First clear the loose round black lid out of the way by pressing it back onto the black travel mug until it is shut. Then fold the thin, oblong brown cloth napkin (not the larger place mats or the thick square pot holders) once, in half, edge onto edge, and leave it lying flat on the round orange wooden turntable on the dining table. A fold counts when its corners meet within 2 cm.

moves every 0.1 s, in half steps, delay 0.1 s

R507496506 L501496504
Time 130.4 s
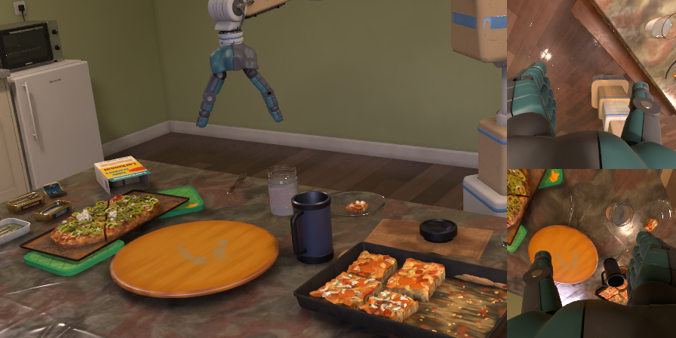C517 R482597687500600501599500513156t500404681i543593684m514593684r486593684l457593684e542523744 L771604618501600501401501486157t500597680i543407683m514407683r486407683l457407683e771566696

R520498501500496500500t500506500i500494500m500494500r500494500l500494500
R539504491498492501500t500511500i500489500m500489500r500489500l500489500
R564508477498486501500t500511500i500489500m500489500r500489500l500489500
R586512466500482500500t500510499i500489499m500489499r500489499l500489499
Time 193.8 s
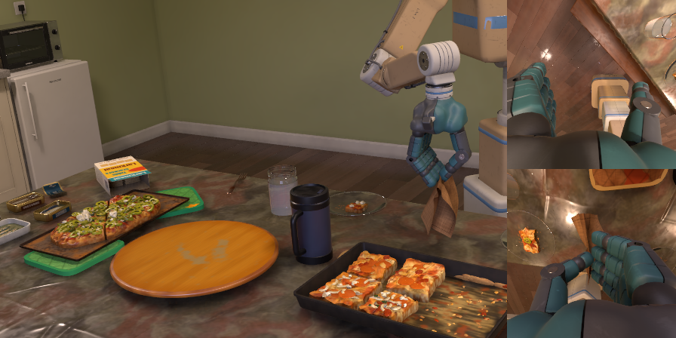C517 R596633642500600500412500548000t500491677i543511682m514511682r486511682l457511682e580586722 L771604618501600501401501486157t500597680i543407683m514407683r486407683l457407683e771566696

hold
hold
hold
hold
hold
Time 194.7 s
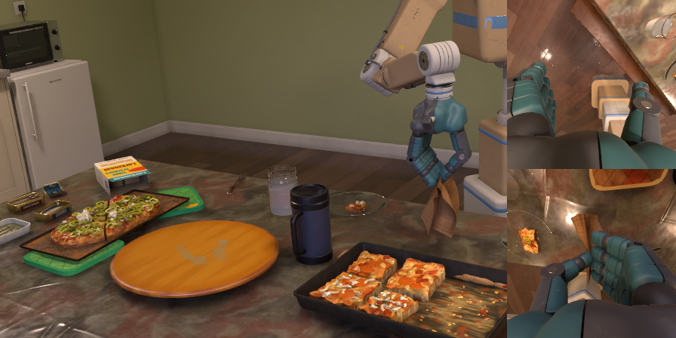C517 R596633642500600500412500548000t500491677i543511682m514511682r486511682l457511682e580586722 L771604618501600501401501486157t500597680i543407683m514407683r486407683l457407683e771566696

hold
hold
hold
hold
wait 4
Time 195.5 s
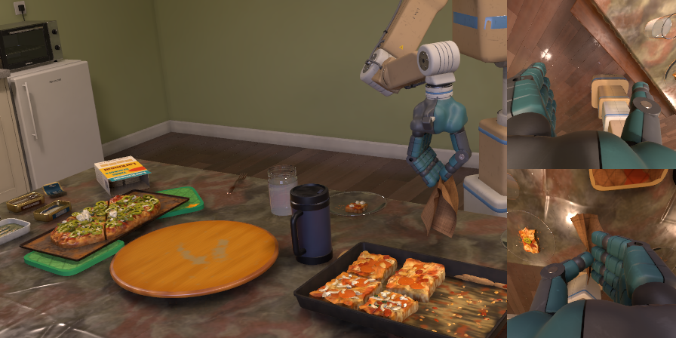C517 R596633642500600500412500548000t500491677i543511682m514511682r486511682l457511682e580586722 L771604618501600501401501486157t500597680i543407683m514407683r486407683l457407683e771566696

hold
hold
hold
hold
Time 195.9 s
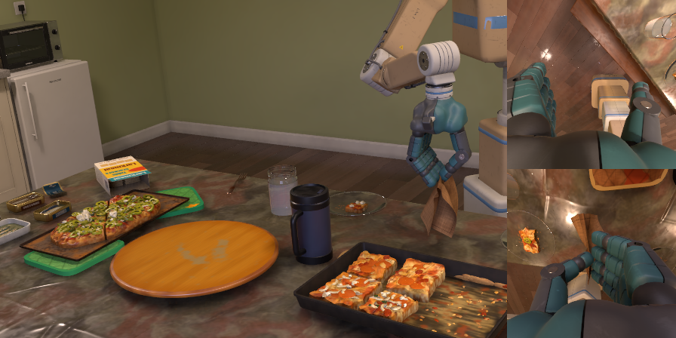C517 R596633642500600500412500548000t500491677i543511682m514511682r486511682l457511682e580586722 L771604618501600501401501486157t500597680i543407683m514407683r486407683l457407683e771566696

hold
hold
hold
hold
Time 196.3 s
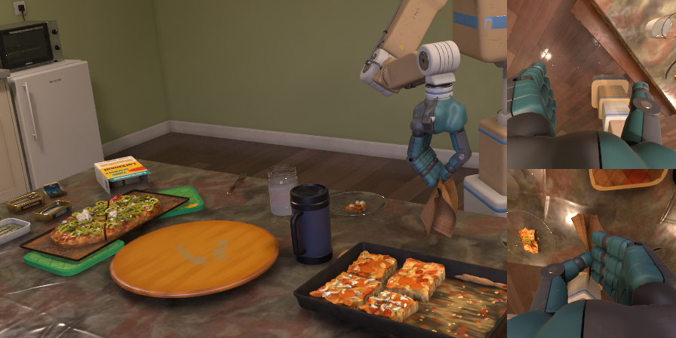C517 R596633642500600500412500548000t500491677i543511682m514511682r486511682l457511682e580586722 L771604618501600501401501486157t500597680i543407683m514407683r486407683l457407683e771566696

hold
hold
hold
hold
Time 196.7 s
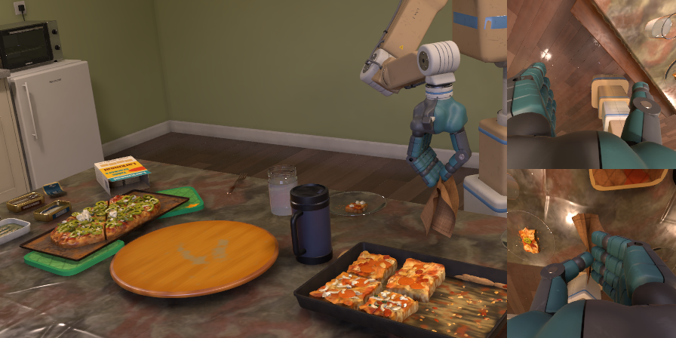C517 R596633642500600500412500548000t500491677i543511682m514511682r486511682l457511682e580586722 L771604618501600501401501486157t500597680i543407683m514407683r486407683l457407683e771566696

hold
hold
hold
hold
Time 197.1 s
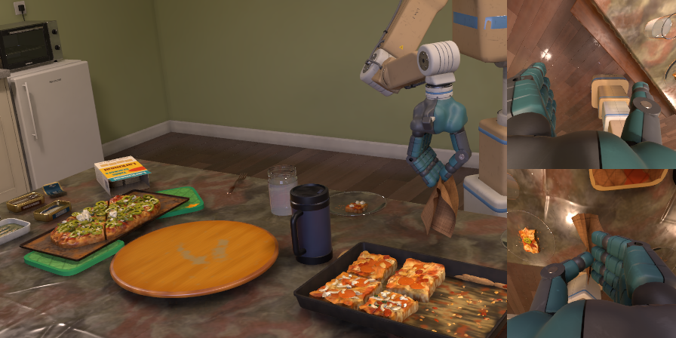C517 R596633642500600500412500548000t500491677i543511682m514511682r486511682l457511682e580586722 L771604618501600501401501486157t500597680i543407683m514407683r486407683l457407683e771566696

hold
hold
hold
hold
